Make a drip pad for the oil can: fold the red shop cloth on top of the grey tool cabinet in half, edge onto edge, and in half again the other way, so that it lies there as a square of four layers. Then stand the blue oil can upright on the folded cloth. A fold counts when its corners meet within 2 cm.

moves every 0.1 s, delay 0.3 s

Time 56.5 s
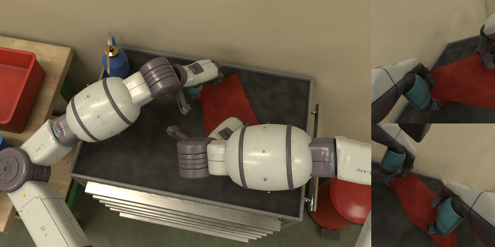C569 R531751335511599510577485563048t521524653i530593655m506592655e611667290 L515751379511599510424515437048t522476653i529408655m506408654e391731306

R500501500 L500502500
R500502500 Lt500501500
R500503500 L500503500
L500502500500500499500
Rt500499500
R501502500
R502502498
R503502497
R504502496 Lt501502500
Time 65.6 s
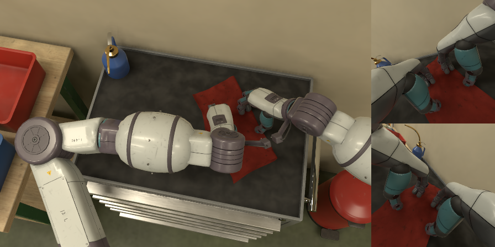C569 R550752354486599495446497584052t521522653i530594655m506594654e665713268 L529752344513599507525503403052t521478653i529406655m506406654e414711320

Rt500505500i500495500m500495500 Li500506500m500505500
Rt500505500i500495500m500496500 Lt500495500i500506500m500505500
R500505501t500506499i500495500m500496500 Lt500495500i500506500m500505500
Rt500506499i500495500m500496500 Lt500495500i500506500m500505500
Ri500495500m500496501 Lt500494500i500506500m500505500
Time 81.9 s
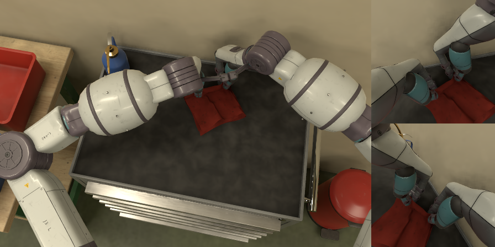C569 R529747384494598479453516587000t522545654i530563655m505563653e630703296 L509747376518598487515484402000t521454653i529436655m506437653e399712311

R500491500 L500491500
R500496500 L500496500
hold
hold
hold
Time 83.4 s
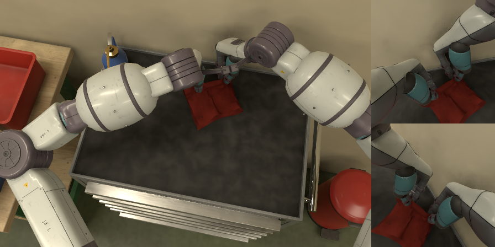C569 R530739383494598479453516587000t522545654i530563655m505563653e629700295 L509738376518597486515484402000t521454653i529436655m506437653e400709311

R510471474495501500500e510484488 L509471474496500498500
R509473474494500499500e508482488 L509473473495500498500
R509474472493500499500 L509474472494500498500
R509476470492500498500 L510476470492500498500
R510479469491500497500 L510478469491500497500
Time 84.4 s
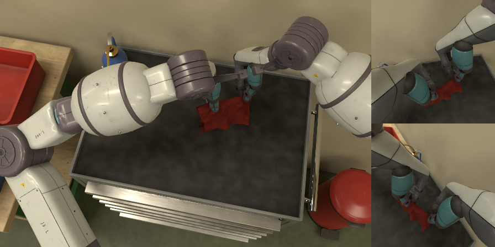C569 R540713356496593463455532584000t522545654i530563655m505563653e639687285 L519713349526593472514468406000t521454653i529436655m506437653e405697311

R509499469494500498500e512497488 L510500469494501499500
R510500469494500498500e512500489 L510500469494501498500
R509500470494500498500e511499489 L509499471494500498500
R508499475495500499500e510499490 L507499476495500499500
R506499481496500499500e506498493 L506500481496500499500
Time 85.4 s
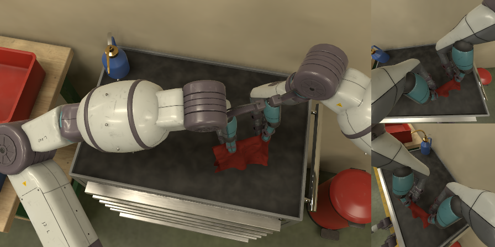C569 R549711328501585448457547577000t522545654i530563655m505562653e650685274 L529711321531585457511452413000t521454653i529436655m506438653e407694312

hold
hold
hold
hold
R499505504 L499505504
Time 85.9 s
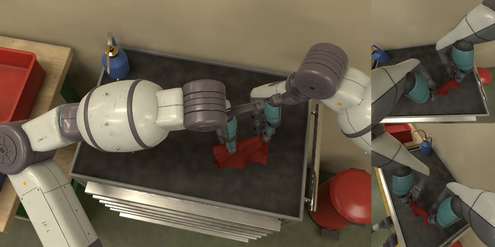C569 R549711328501585447457548576000t522545654i530563655m505562653e650685274 L529711321531585457511452413000t521454653i529436655m506438653e407694312

R497510508 L498509508
R496514511 L497513511
R496515512 L496514512
R497514512 L496514512
R496513513 L496513513
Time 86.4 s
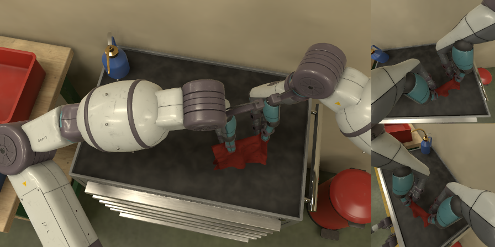C569 R548712329501585447457548576000t522545654i530563655m505562653e649686275 L528712322531585457511452413000t521454653i529436655m506438653e407695312

R495512515 L496513515
R494514518 L495513518
R494514520e490503510 L494513520
R494514521 L493513521
R494512521501499500500 L493513521e494507498
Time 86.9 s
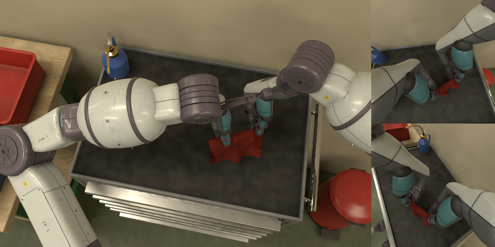C569 R546719335501585447457548576000t522545654i530563655m505562653e647690280 L526719328531585457511452413000t521454653i529436655m506438653e405700312

R494513521 L493512521
R493513522 L493513521
R493514523 L493514523
R492514525 L493515525
R492514525 L492514525501500500500
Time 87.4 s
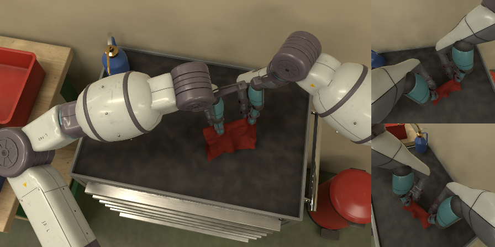C569 R543726346502585447456548576000t522545654i530563655m505562653e641692285 L523726339531585457511452413000t521454653i529436655m506438653e403704312

R492515525502500500500 L492515525502500500500
R492516525504500501500e489505509 L492515525504500501500e498505500
R492517524506500502500 L493517524506500502500e498504499
R493518523507501502500 L493518523507500502500e496504498
R494518521508500502500 L493518521507500502500
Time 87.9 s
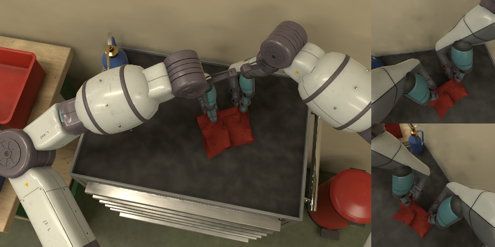C569 R539733358502585447457548576000t522545654i530563655m505562653e633696292 L519733351530585457511452413000t521454653i529436655m506438653e401709312

R494518520508500502500 L493517520507500502500
R495514518508500503500 L495515518508499502500
R496514514508500503500 L496515514509499502500
R496513511508500503500 L497513511509500502500
R497512510508500503500 L497512510508500502500
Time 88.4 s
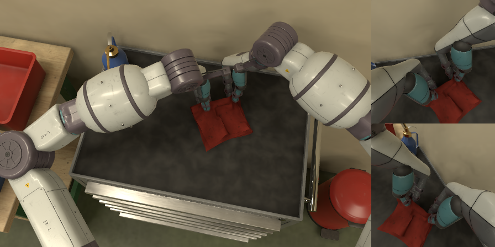C569 R535742370499590457455538581000t522545654i530563655m505562653e630700295 L515742363527590466512462408000t521454653i529436655m506437653e400712312

R498507506
L499503503502500501500
R500500500501501500500
hold
hold
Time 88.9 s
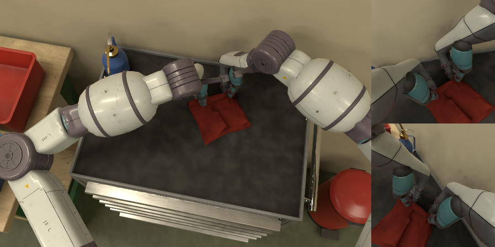C569 R533748376495595468453526585000t522545654i530563655m505563653e632705295 L513748369524595478514474404000t521454653i529436655m506437653e399714311

hold
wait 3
Rt504535485i498478490m501494497 Lt504467486i499523490m500506496
Rt502513494i499501499m500509500 Lt502490495i500500498m499490500
Rt500484500i500526502m500522501 Lt500520500i500474501m499473502
Rt500471500i500533499m500527501 Lt500533501i500465500m500470502
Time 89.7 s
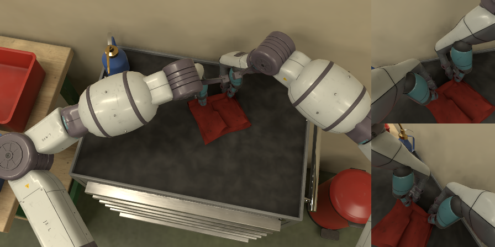C569 R533748376494595469454525585000t522545654i530563655m505563653e632705295 L513748370523595478514475404000t521454653i529436655m506437653e399714311

Rt500468501i500530499m501520501 Lt500535501i500471499
Rt500484499i500515498m500516500 Lt500518499i500483498m500484499
Rt500496499i500504499m500509500 Lt500505499i500493499
Li500497500
Lm500498500
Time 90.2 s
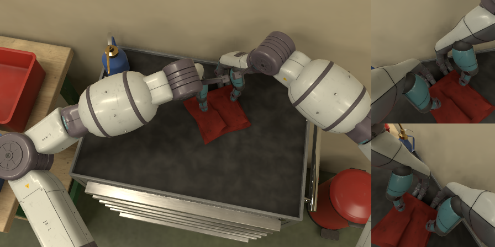C569 R533748377494595469454525585049t522522654i530594655m506589654e632705295 L513748370523595478514475404055t521481654i530404655m506407655e399714311

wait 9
R500498500 L500498500
R500492500 L500492500
R500485500 L500485500
R500478500 L500478499
R500476500e496486499 L500476499e503487500
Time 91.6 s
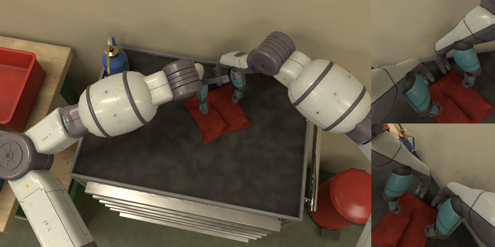C569 R533748377494595469454525585060t522518653i530598654m506598654e632705295 L513748370523595478514475404068t521486653i530398655m505398654e399714311

R500476500e496485499 L500476500e503486501
R500482500 L500482500
R500491500 L500491500
hold
hold
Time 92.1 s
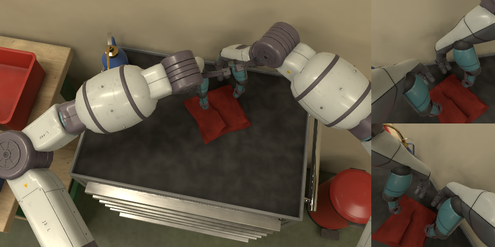C569 R533739377494595469454525585060t522518653i530598654m506598654e631700294 L513739369523595479514475404068t521486653i530398655m505398654e400709311

hold
R501502495503498501500 L501502494503498501500
R503504491507497503500 L502504489507496503500
R505506486511495504500 L503505482511495505500
R506505483513494505500 L504506479513494506500
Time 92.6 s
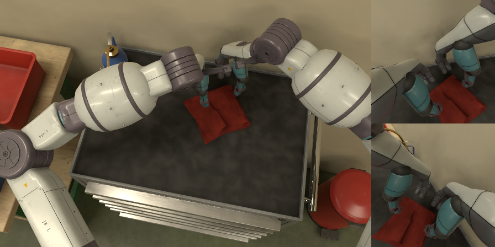C569 R533736377494595469454525585060t522518653i530598654m506598654e630699294 L512736369523595478514475404068t521486653i530398655m505398654e401709311

R506507481514494506500 L504508476514493507500
R506508481514494506500 L504508477514493507500e507491503
R505509483513494505500 L505509479512494506500e510490504
R504510485511495505500 L504509482511495505500e510494505
R503513489508496504500 L502513486508496504500e510501506
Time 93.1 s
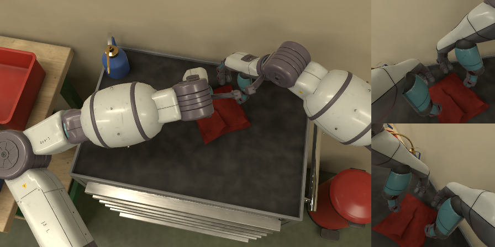C569 R534738371490598486446506584060t522518653i530598654m506598654e644704287 L514738362517599498524494403068t521486653i530398655m505398654e400707311

R503516493506497503500 L501516491505497503500e507503505
R502519497 L500519495502498502500e506505504
R501516499 L501516499
R500508500 L500509500
R499504499
